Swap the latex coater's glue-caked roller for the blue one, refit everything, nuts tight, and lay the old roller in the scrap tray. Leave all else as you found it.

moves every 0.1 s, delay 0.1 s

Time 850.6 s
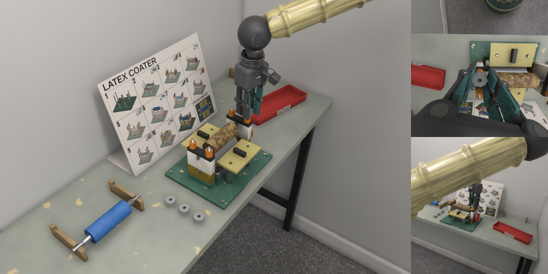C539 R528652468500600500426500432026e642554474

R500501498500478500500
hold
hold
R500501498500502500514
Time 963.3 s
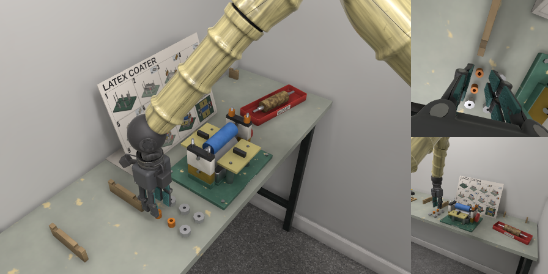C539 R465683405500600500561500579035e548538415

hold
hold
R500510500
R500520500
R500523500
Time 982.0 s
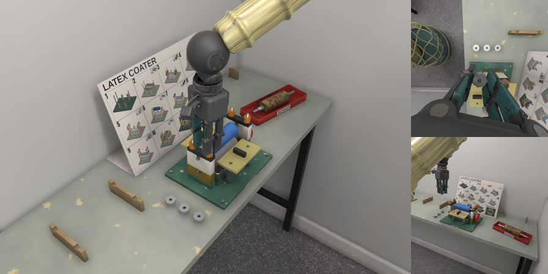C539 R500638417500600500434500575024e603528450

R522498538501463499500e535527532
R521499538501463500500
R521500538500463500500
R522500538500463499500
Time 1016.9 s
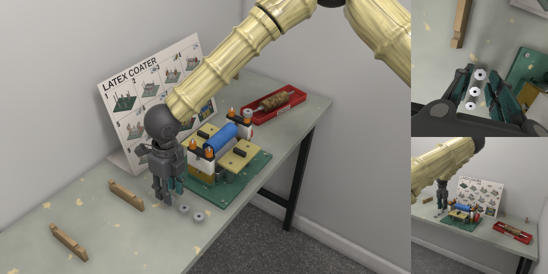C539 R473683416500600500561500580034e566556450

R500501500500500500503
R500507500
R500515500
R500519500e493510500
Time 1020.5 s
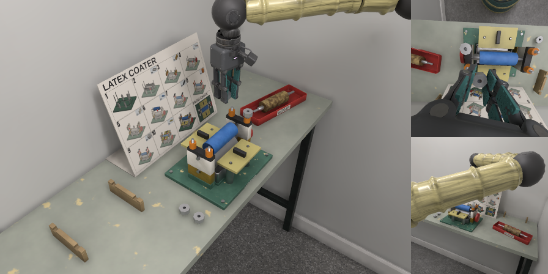C539 R513639471500600500427500432024e633577484

R506526507501478500500
R501522501501489500500
R500515499
R500511499500500500500
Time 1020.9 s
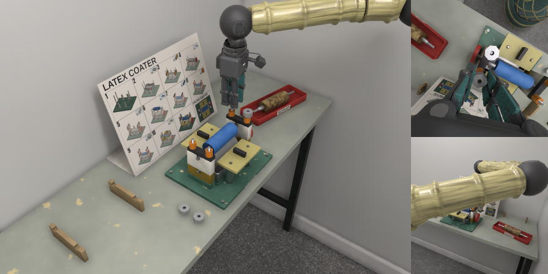C539 R517649477500600500454500411024e637582485

R500507499
R500503499
R499501499
hold
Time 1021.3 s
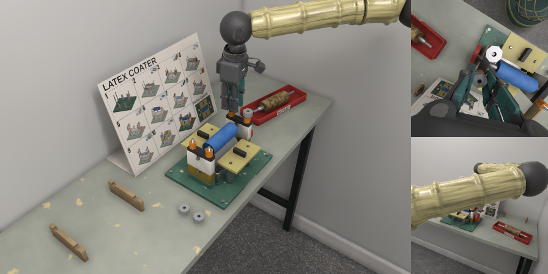C539 R517652477500600500454500411024e637583485

hold
R499502499500521500500e500501500
R499502499500543500500
R499502499500551500500e499499500
R499502499500552500500
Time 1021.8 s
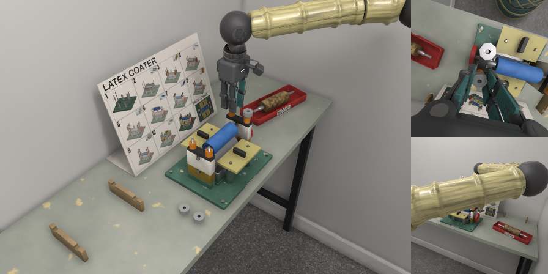C539 R517652477500600500430500429024e637583485

R499502498500552500500
R499502498501552500500e499497499
R499502498500552500500
R499502499500552500500
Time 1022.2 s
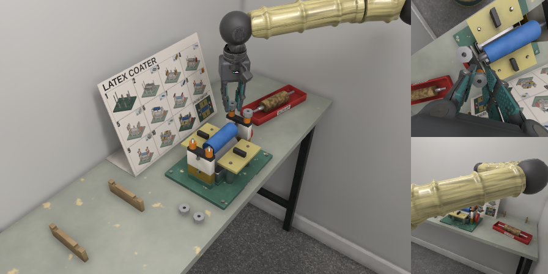C539 R517652477500600500400500497024e637581485

R499502498500551500500e499496499
R499502498500551500500
R499502499500552500500e499497499
R499502498501552500500
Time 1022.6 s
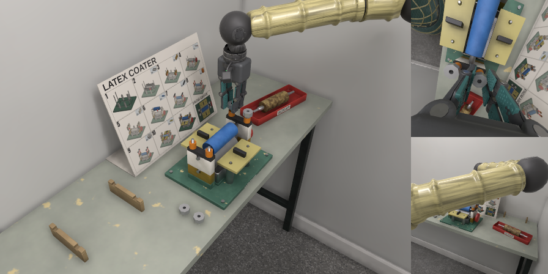C539 R517652477500600500426500567024e636579484

R499501498501552500500e499496499
R499501499500552500500
R499501499500552501500
R499501499501552501500e500494498
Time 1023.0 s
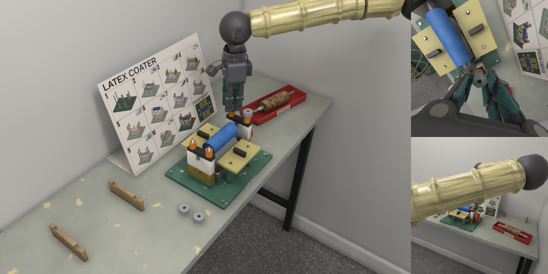C539 R517652477500600500493501600024e636577484

R499501499501552500500
R499501499500552500500e499496499
R499501499500552500500
R499501499501552500500
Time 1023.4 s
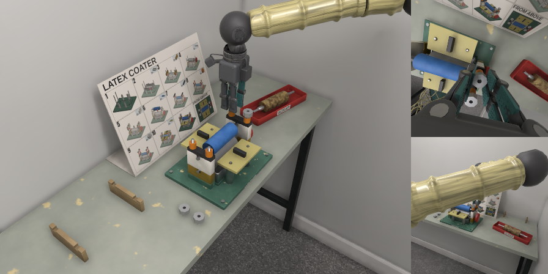C539 R517652477500600500564500576024e636575483

R499501499501552500500e499494498
R499501499500552500500
R499501499500551500500
R499501499501551500500e498492497
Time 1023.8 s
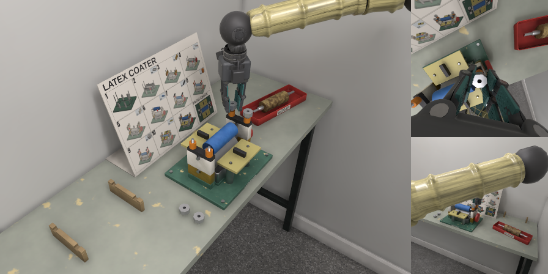C539 R517652477500600500600500510024e635572482

R499501499500552500500
R499501499500552500500e498492497
R499501499501552500500
R499501499500542500500
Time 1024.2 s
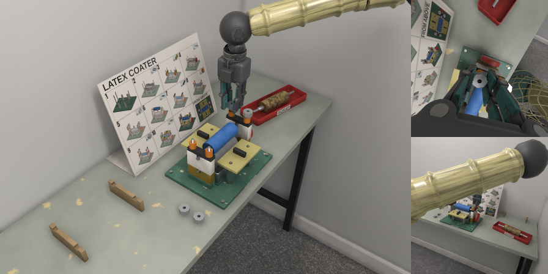C539 R517652477500600500579500438024e634568481

R499501499500522500500e499498499
hold
hold
hold
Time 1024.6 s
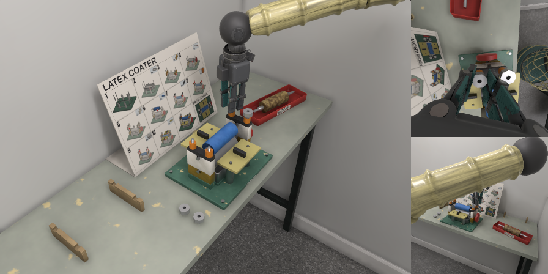C539 R517652477500600500550500413024e634566480

R499501499500499500515
R499501499500494500509
R500501499500477500500
R501500499500459500500e503508503
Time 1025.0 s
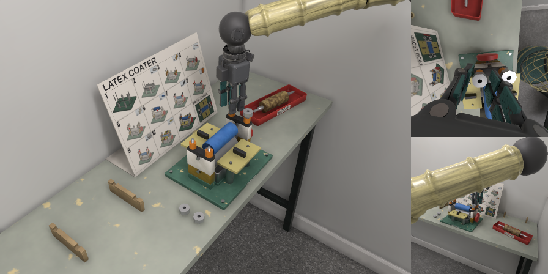C539 R517653477500600500553500415039e634566480

R501499499500451500500
R500499499500449500500e503510504
R499499499500449500500
R500500499500449500500e502511504
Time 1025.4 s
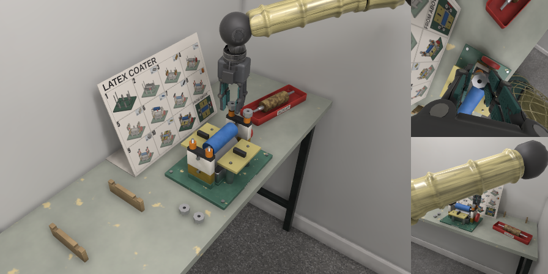C539 R517652477500600500595500467033e635570481

R500500500500449500500
R500500500500449500500
R499499499500450500500e501507502
R499499498500449500500
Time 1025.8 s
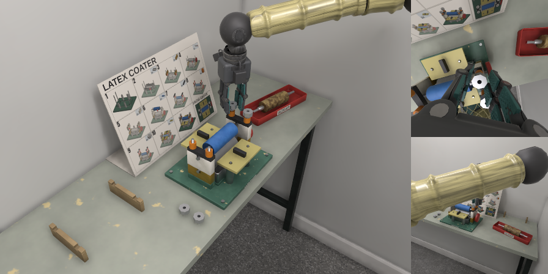C539 R517653477500600500594500533033e636573482

R500500499500449499500e501508503
R501500500500449499500
R500500500500449500500
R499499499500449500500e502507502
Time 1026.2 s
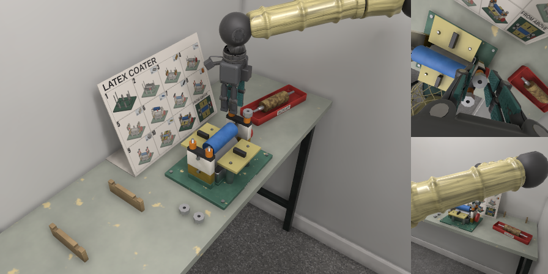C539 R517653477500600500536500593033e636576483

R500499498500450500500
R500500499500449500500
R500499500500449500500e500504501
R500499499500449500500
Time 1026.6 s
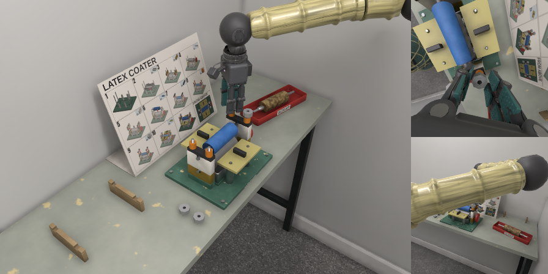C539 R517653477500600500462500592033e636578484

R500500499500449500500e502507502
R500499499500449500500
R500500500500450499500
R500499499500450500500e500505501
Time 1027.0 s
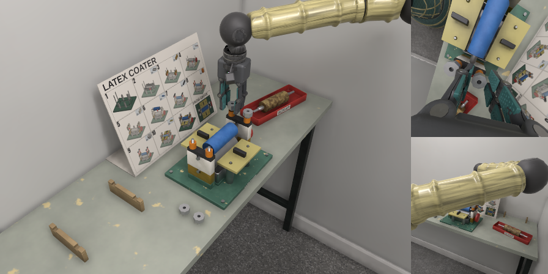C539 R517653477500600500408500540033e637581485

R500499499500449500500
R501499500500449500500
R500500499500449500500e499504501
R499500498500449500500
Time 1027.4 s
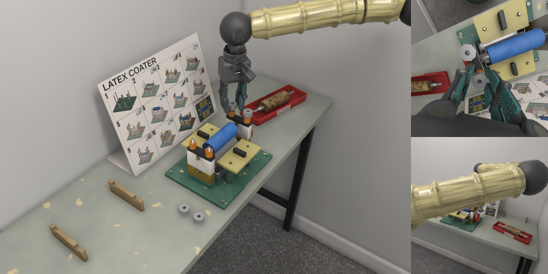C539 R517652477500600500406500466033e637582485

R500499499500449500500e500504501
R500499500500449500500
R500500499500459500500e500504501
R500500499500479500500
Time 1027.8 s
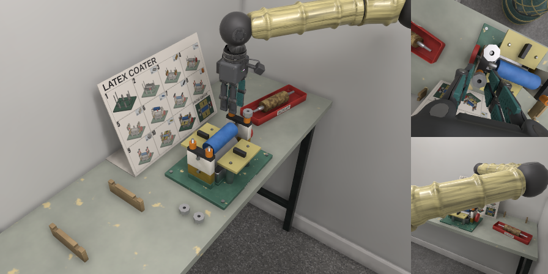C539 R517652477500600500456500410033e637584485

hold
hold
R500499499500500500500
hold
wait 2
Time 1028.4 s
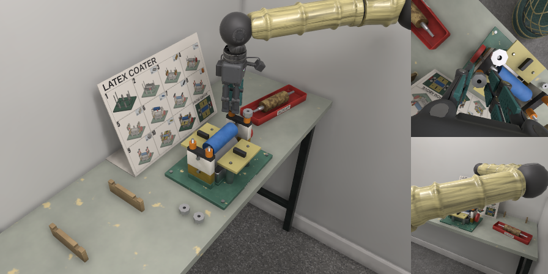C539 R517653477500600500474500403033e637584486

hold
R500499499
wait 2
R500499500500502500466
R500499500500506500500
R500499499500523500500
R500499499500541500500e500499500
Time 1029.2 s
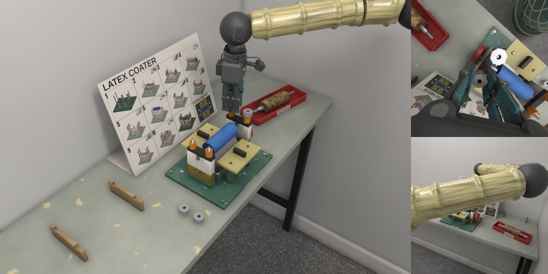C539 R517652477500600500466500406025e637584485

R500499499500549500500
R500499499500551500500
R500499499501551500500e499496499
R500499499501551500500
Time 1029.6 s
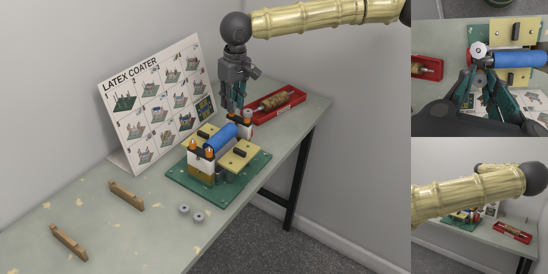C539 R517652477500600500412500453024e637583485

R500499499500551500500
R499499499500551500500e498497499
R499499499500551500500
R499499499500551500500
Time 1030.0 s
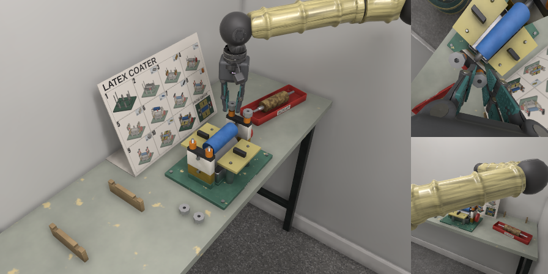C539 R518652477500600500404500527024e637581485

R499499498500551500500e499496499
R499499498500551500500
R499499499500551500500
R499499499500551500500e498494498
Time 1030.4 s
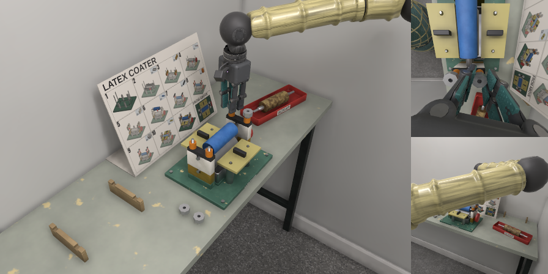C539 R518652477500600500441500581024e636579484

R499499498501551500500
R499499499501551500500e498496499
R499499499500551500500
R499499499500551500500
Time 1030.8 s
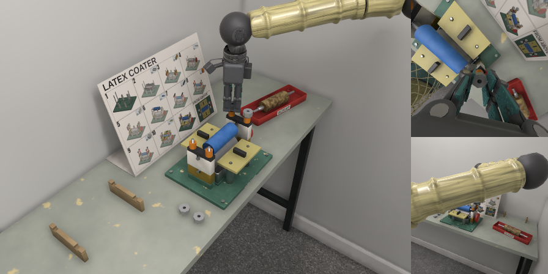C539 R518653477500600500523500597024e636577484

R499499499501550500500e498494498
R499499499501551500500
R499499499500551500500
R499499499501551500500e499494498
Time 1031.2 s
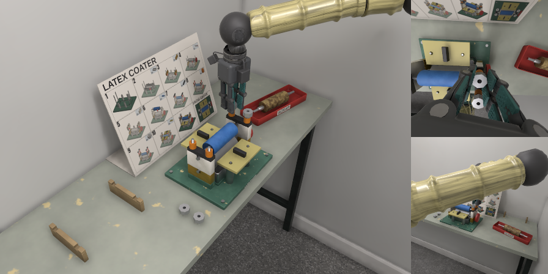C539 R517653477500600500584500554024e636574483

R499499499501551500500
R499499499500551500500
R499499499500551500500e499492497
R499499499501551500500
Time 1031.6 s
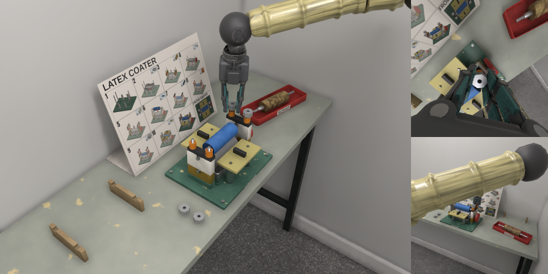C539 R517653477500600500598500481024e635571481

R500499499501551500500e499492497
R500499499501551500500
R500499499500541500500
R500499499500521500500e499497499
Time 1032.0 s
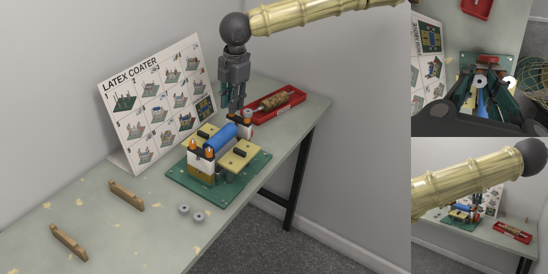C539 R517653477500600499559499419024e634567480

R500499499501506500500
hold
hold
R500499499500499500515
